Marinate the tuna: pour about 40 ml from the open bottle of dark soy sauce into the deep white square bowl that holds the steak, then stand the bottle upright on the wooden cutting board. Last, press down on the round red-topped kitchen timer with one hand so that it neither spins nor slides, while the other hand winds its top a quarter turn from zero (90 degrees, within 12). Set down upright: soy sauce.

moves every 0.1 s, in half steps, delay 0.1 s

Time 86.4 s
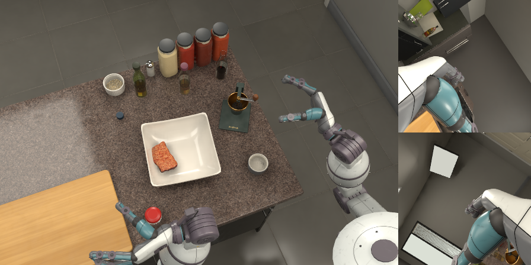C564 R574798427402492517518492598119t521487652i530630654m506630655e659914382 L443787317408496539539499592119t521513652i530370654m506370654e479899298

hold
R500506514500500496500t500503501i500497501m500496500
R498516534499498491500t500507501i500493501m500493500
R496528559496496486500t500510501i500490501m500490500
R494540574496494482500t500506500i500496500m500495500 L501500502
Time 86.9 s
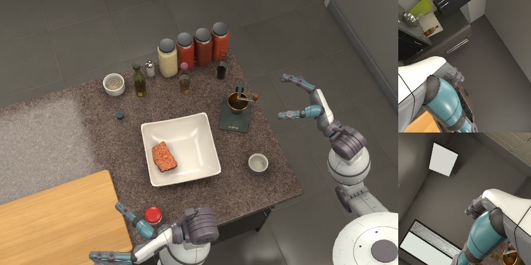C564 R573800431401496516517491598112t521492653i530624655m506625654e661913383 L443787317408496539539499592119t521513652i530370654m506370654e479899298

R494546586495494477500t500504500i500497500m500495500e555472527
R494550593495494477500t500505501i500497500m500498500e557468531
R495550595494494475500t500514502i500490501m500495500
R494554596494496475500t500501500i500499500m500499500
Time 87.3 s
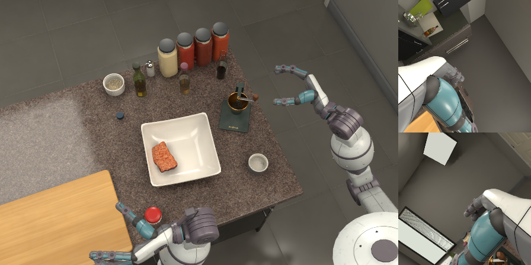C564 R572810448401512512511493599099t522499654i530618655m506619654e671908388 L443787317408496539539499592119t521513652i530370654m506370654e479899298

R493554594495498477500t500505500i500498500m500497500
R491558592495498477500t500493499i500504499m500501500
R493558591495498477500
R493558591493500478500
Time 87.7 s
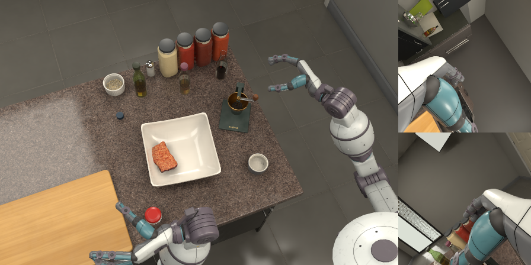C564 R570822467404528508507495600095t521502654i530616655m506617654e677901394 L443787317408496539539499592119t521513652i530370654m506370654e479899298

R493562591493502478500
R494566589495504480500
R493568584496508482500e498478515
R493572580497510483500
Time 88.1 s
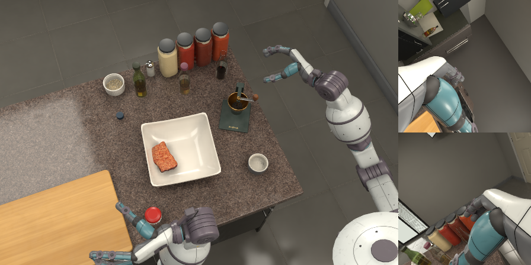C564 R569836485409542507507498600099t521498654i530618655m506618654e678895398 L443787317408496539539499592119t521513652i530370654m506370654e479899298

R492574578498512485500
R489576573496512486500
R485572566497512488500
R480568559498510489500
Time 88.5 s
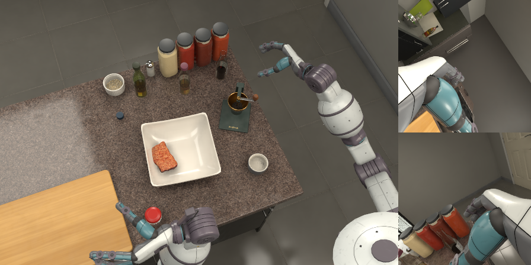C564 R567851501415551512513500599099t521498654i530618655m506618654e676893400 L443787317408496539539499592119t521513652i530370654m506370654e479899298

R477560550499508491500
R473550540500508493500
R471544530
R469538519501504497500
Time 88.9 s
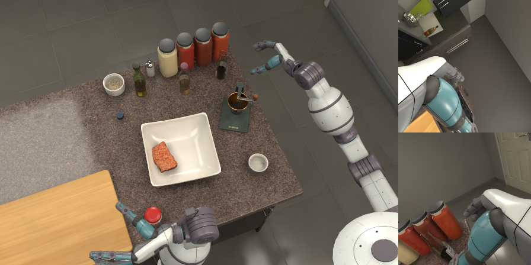C564 R563863511419556515518500598099t521498654i530618654m506618654e670892401 L443786317408496539539499592119t521513652i530370654m506370654e479899298

R476524510
hold
hold
hold
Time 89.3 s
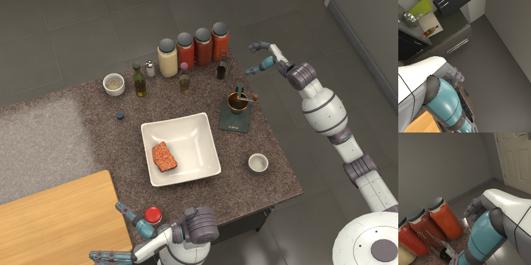C564 R559867513419557516519500598099t521498654i530618654m506618654e665892401 L443787318408496539539499592119t521513652i530370654m506370654e479899298

R497504499t500499500i500499500
R480514503t500502500i500496500m500496500e492498503
R463528504t500506500i500492500m500493500
R448538507t500510500i500495500m500490500
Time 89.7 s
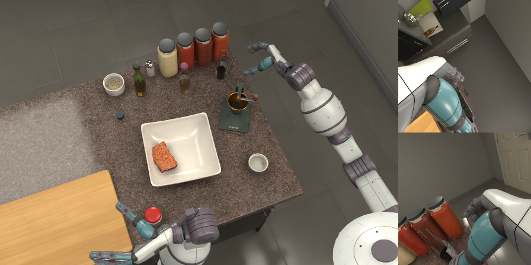C564 R557869513419557516519500598096t521499654i530615654m506616654e665892401 L443786317408496539539499592119t521513652i530370654m506370654e479899298

R440542506t500510500i500494500m500495500
R441542508t500503500i500495500m500495500
R443542507t500503500
R448538507m500498500
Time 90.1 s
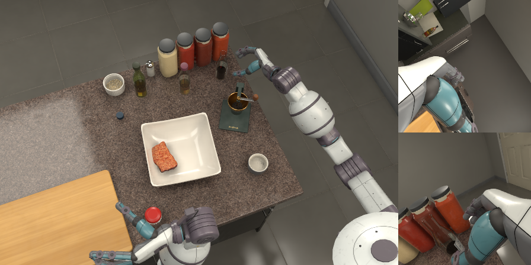C564 R546877515419557516519500598079t522508654i530608654m506608654e657893400 L443787318408496539539499592119t521513652i530370654m506370654e479899298

R454534505t500514499i500492500m500495499e477488505
R461528505t500500499i500499500m500499500e494480513
R470524505t500498500i500501500e493482511
R473522502
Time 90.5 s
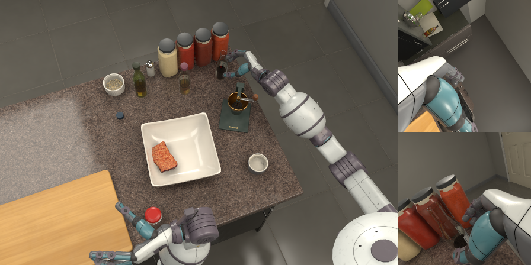C564 R536884516419557516519500598069t522514653i530603655m506605654e651891401 L443787317408496539539499592119t521513652i530370654m506370654e479899298

R478514502500500500500
hold
hold
hold
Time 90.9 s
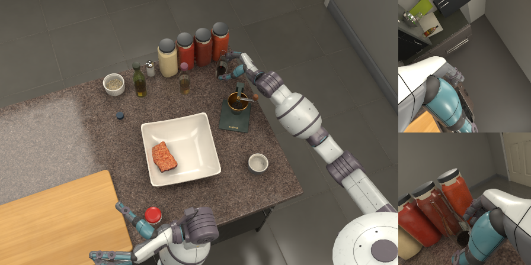C564 R533886516419557516519500598076t521509653i530606655m506606654e649890401 L443787318408496539539499592119t521513652i530370654m506370654e479899298

R500500500
Rt500501500i500498500m500498500
Rt500504500i500495500m500495500
Ri500495500
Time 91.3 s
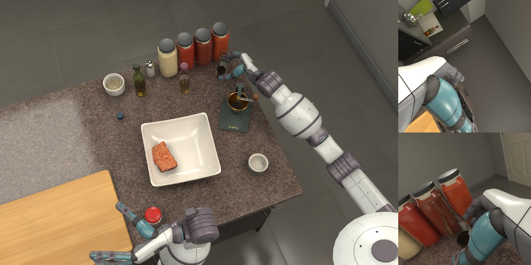C564 R533886516419557516519500598075t521510653i530605655m506605654e648890401 L443787317408496539539499592119t521513652i530370654m506370654e479899298

Rt500504500i500495500m500495500
Rt500504500i500495500m500495500
Rt500504500i500495500m500495500
Rt500504500i500495500m500495500
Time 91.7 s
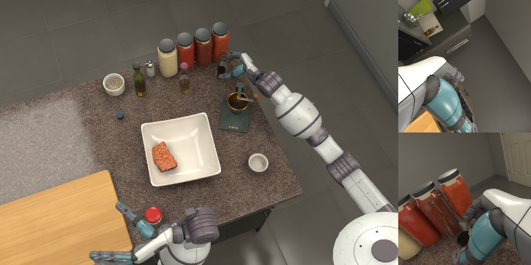C564 R533886516419557516519500598063t522515654i530598655m506598655e648890401 L443787317408496539539499592119t521513652i530370654m506370654e479899298

Rt500504500i500495500m500495500
Rt500504500i500495500m500495500
Rt500504500i500495500m500495500
Rt500505500i500495500m500495500
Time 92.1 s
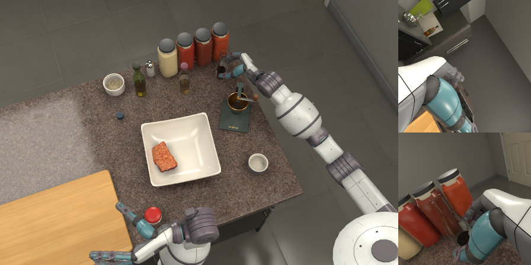C564 R533886516419557516519500598052t522519654i530592655m506592655e648890401 L443787317408496539539499592119t521513652i530370654m506370654e479899298

Rt500505500i501500500m500495500
Rt500505500i500501500m500495500
Rt499500500m500495500
Rt500512498i499491499m500496499
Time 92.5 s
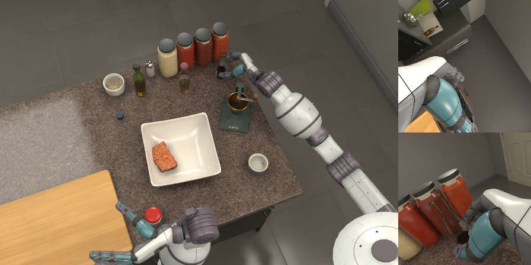C564 R533886516419557516519500598045t522524654i530592655m506588655e648890401 L443787317408496539539499592119t521513652i530370654m506370654e479899298

Rt502525494i500482496m500492497
Rt503536490i500477494m500489496
Rm500489496
Rt503536490i499477494m500487496
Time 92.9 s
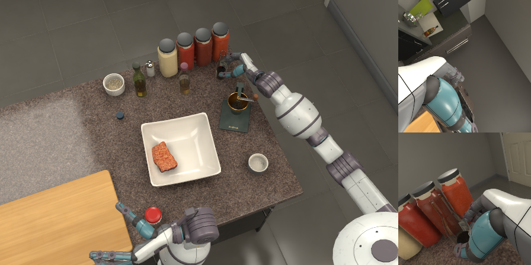C564 R533886516419557516519500598041t522526653i530589654m506586654e648890401 L443787317408496539539499592119t521513652i530370654m506370654e479899298

Rt503535490
hold
R500496500
R500480500
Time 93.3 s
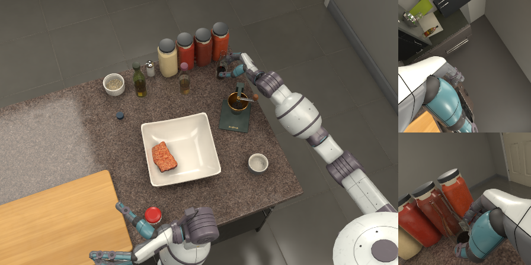C564 R533886516419557516519500598041t521526653i529588654m505586654e648890401 L443787317408496539539499592119t521513652i530370654m506370654e479899298

R499458498
R498430497500498500500
R500414493502496499500
R498396489502492496500e504454528
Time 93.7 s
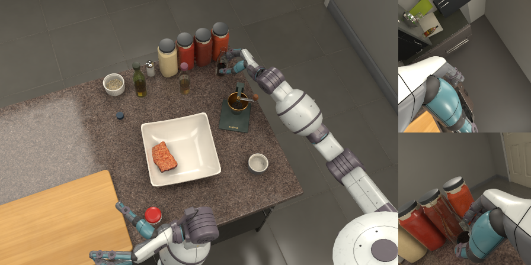C564 R532877516419557515519500598041t521526653i529588654m505586654e648887403 L443787318408496539539499592119t521513652i530370654m506370654e479899298

R498392485502488496500e507448531
R495390477504480495500e510444531
R496396467506474491500e512446528
R492412458508468490500e513450525
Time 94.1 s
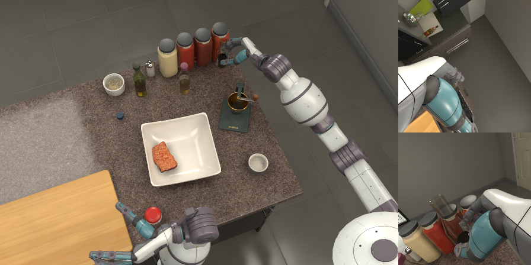C564 R531856512420559509508497600041t521526653i529588654m505586654e649878408 L443787318408496539539499592119t521513652i530370654m506370654e479899298

R488432451510464489500
R477452437511464488500
R468468421514466489500
R456486407514472489500
